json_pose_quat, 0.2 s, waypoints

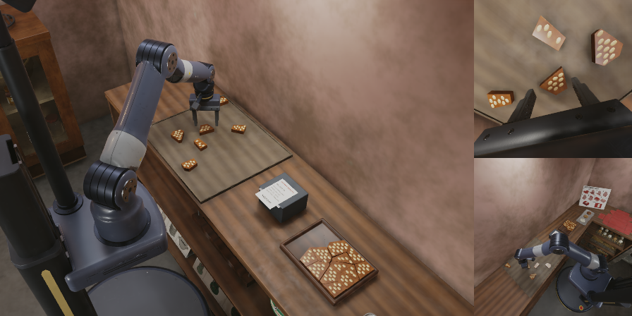R 505 350 54, 0 -1 -100, -87 50 0, 70. Base. Camera -34 -854 1130, 35 63 -69, 87 -49 0
{"arm": {"position": [0.505, 0.350, 0.054], "rotation": [0.004, 0.501, -0.865, 0.003], "gripper": 0.070}, "base": [0.000, 0.000, 0.000]}

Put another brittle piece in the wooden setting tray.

{"arm": {"position": [0.505, 0.349, 0.050], "rotation": [0.003, 0.501, -0.865, 0.002]}}
